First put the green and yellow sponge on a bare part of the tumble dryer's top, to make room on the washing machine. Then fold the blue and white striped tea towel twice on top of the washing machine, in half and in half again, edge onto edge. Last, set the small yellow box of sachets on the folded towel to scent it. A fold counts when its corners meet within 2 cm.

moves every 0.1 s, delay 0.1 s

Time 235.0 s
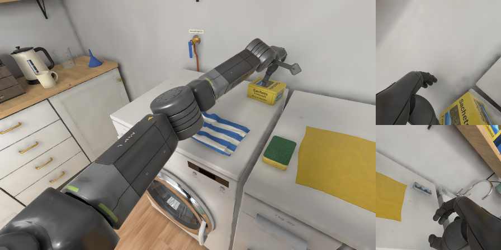C539 R601559256524596516580471553028t515525624i524568625m506568625r490540566l479539559e621535176 L576576418520585548435548441096t515517620i521390621m504388623r488388619l472391599e489555332 E536532

L498499500
hold
hold
L498506500
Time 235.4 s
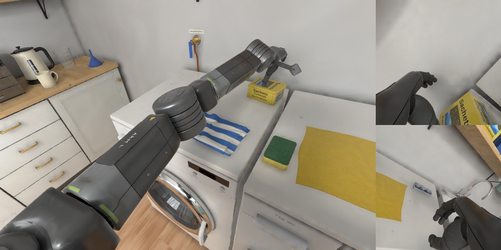C539 R601559256524596516580471553028t515525624i524568625m506568625r490540566l479539559e621535176 L577576418520585548435548441096t515517620i521389621m504388623r488388619l472391599e491555331 E536532

L497514500499499501500
L497519501498499502500
L498518500
L498518500499500501500
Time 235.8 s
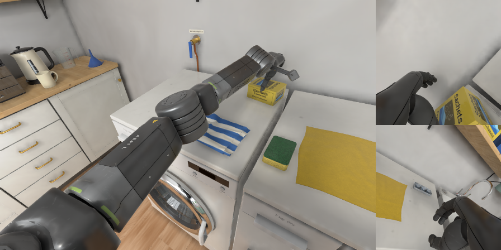C539 R601559256524596516580471553028t515525624i524568625m506568625r490540566l479539559e621535176 L576582418518586547435546440096t515517620i521389621m504388623r488388619l472391599e492556330 E536532

L496518500499500502500
L497518500
L497517500499500501500
L498516500498500501500
